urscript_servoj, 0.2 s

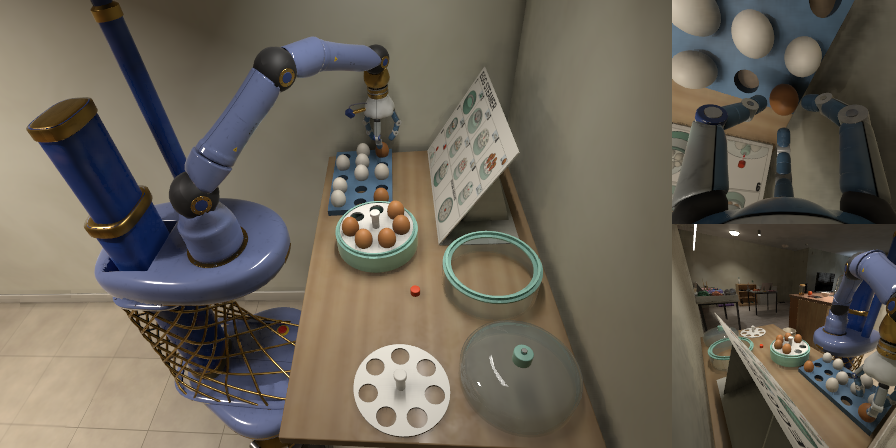R joints -40 46 12 67 -8 66 -33, 455 433 79, 0 4 -100, 9 100 4, 46, tips 0 -31 147, 27 15 147, -27 15 147. Torso joints 455. Base. Camera 582 -702 780, -20 71 -67, 98 15 -13
servoj([-0.7050, 0.8099, 0.2097, 1.1690, -0.1366, 1.1511, -0.5803])
rq_move(173)
set_thumb([0.000, -0.031, 0.147])
set_index([0.027, 0.015, 0.147])
set_middle([-0.027, 0.015, 0.147])
set_torso([0.455])
set_base([0.000, 0.000, 0.0000])

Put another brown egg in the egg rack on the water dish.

servoj([-0.7054, 0.8246, 0.2079, 1.1855, -0.1397, 1.1199, -0.5782])
set_thumb([0.000, -0.030, 0.147])
set_index([0.027, 0.016, 0.147])
